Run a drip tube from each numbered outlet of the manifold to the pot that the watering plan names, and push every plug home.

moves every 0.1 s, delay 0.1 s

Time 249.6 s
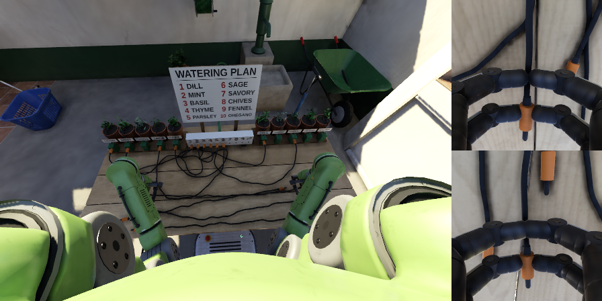C558 R584679310501600500479500598000t518495630i518503630m482512629r482488630e544644250 L409678301496600495501495400000t519508631i518493631m482489629r482512629e447640241

R525487516498492497500 L526488516499510501500
R529487519499490497500 L529487519499511500500
R530488521499488496500 L531488521499512500500
R532488523499486496500 L533489521499514501500
R532489523499486497500 L535491522499515501500
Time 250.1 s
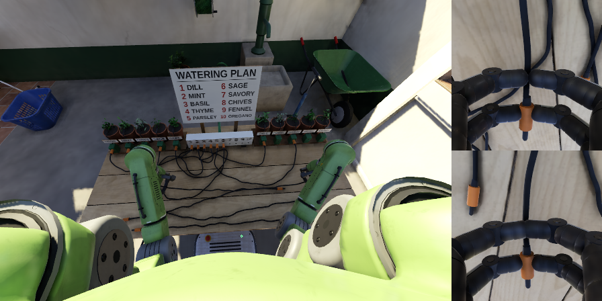C558 R599673320507600497463505593000t518495630i518503630m482512629r482488630e555639265 L424672311492600494482492402000t519508631i518493631m482489629r482512629e446634245

R530491522499486497500 L536493521499515501500
R527495520499486497500 L536494521498515500500
R525497520498485497500 L536497520498515500500
R525499520498485497500 L537499520498516501500
R525500522498484497500 L540501521498517501500
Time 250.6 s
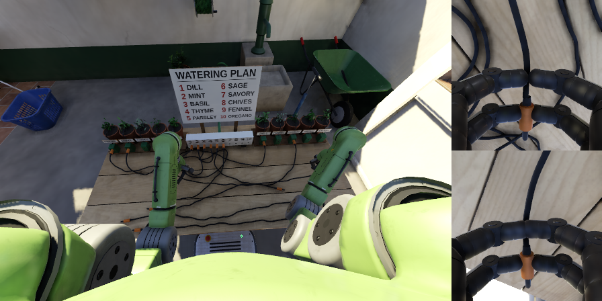C558 R613670331512599496440510580000t518495630i518503630m482512629r482488630e564635277 L442670322488599493457488411000t519508631i518493631m482489629r482512629e446630254

R527500522498483497500 L543501523497518501500
R526500523498482497500 L544501523497519501500
R525500522498482496500 L545500524497520501500
R523501522497481496500 L544500523497520501500
R521502521497481497500 L541500521496520501500
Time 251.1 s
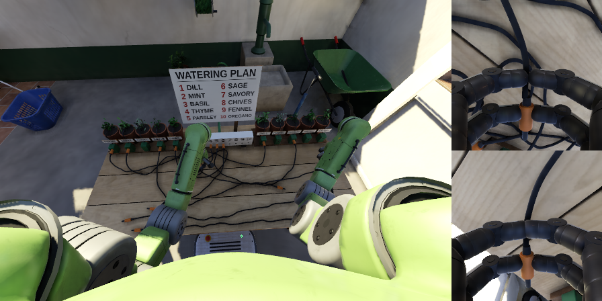C558 R627671343518598495420517557000t518495630i518503630m482512629r482488630e572629287 L464671334481598491431481430000t519508631i518493631m482489629r482511629e454627269

R517503521497482497500 L540500520496519501500
R514503519498483497500 L539499520497518501500
R509504518497483497500 L538501519497518500500
R506504517497483496500 L536503518496518500500
R505506516497483496500 L534506517496518500500
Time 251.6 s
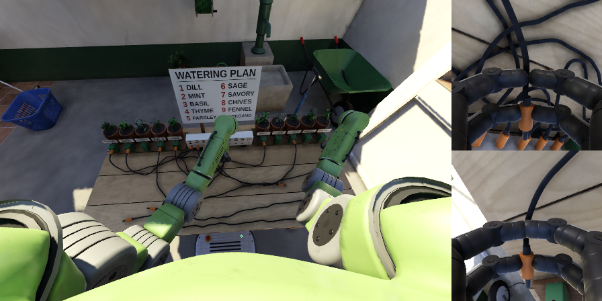C558 R635673353523597495408523531000t518495630i518503630m482512629r482488630e576624294 L483671343476597491414475455000t519508631i518493631m482489629r482511629e464623280

R506507514497483497500 L532508518497518500500
R505507513497486497500 L527510516498515500500
R504507512498489497500 L521510513498512500500
R502506511498491498500 L513510511498509500500
R502505510499493498500 L507509510499507500500
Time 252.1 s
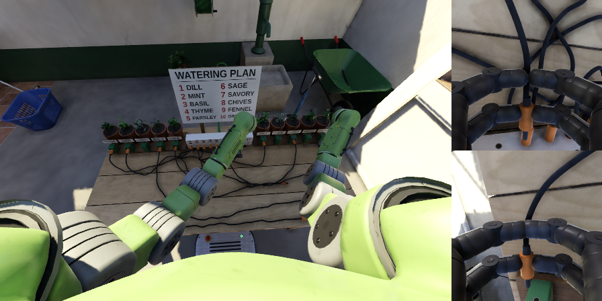C558 R638677361529596496404529505000t518495630i518503630m482512629r482488630e577620299 L498676352472595491406470482000t519508631i518493631m482489629r482511629e475618291

R502504510499495498500 L504509510500505500500
R501505509499496499500 L502509509500504500500
R500503507500497499500 L501507506500503500500
R500502504500498499500 L500505503500502500500
L500502500
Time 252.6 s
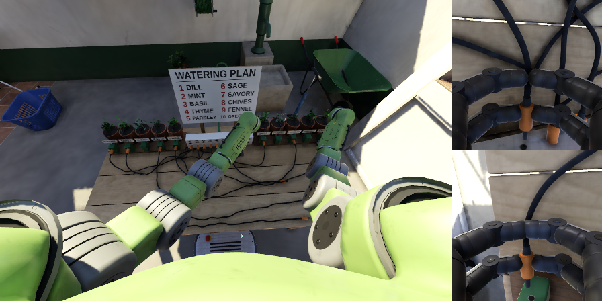C558 R640681366531595496405531495000t518495630i518503630m482512629r482488630e578616303 L501681357470595492405469491000t519508631i518493631m482489629r482511629e479615296

hold
hold
hold
hold
hold
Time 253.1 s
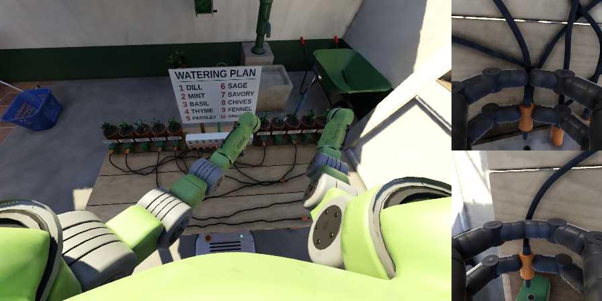C558 R640681367532595497405531495000t518495630i518503630m482512629r482488630e578616304 L501682357470595492405469492000t519508631i518493631m482489629r482511629e479615297

R498498499 L498499499
L497499499
hold
hold
hold
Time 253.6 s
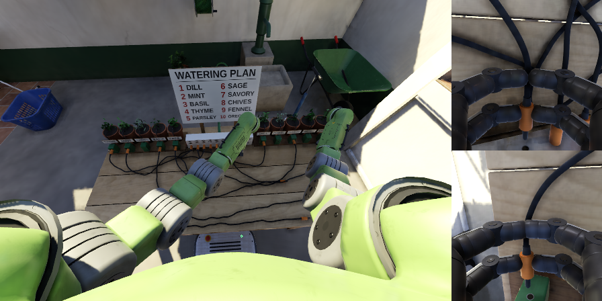C558 R639681367532595497405531495000t518495630i518503630m482512629r482488630e578616304 L501682357470595492405469492000t519508631i518493631m482489629r482511629e479615297

hold
hold
hold
hold
hold
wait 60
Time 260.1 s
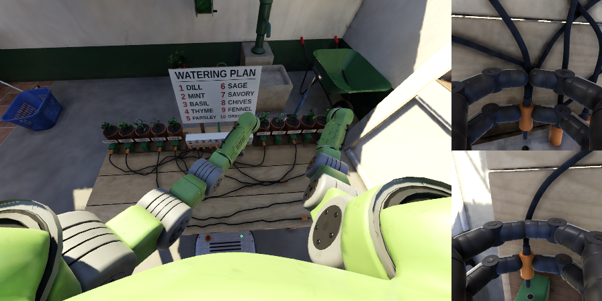C558 R639681367532595497405531495000t518495630i518503630m482512629r482488630e578616304 L501682357470595492405469492000t519508631i518493631m482489629r482511629e479615297

hold
hold
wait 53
R498498499
L499498500500501499500
R497497500 L499497501
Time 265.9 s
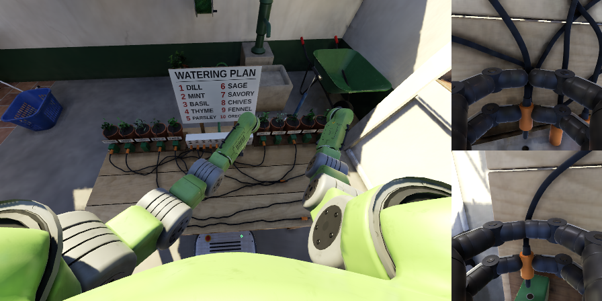C558 R639681367532595497405531495000t518495630i518503630m482512629r482488630e578616304 L501681357470595492405469492000t519508631i518493631m482489629r482511629e479615297

R497497502 L499496502
R497497503 L498497502
R498498503 L498498503
R498499502 L499499503
R499498503 L499499504
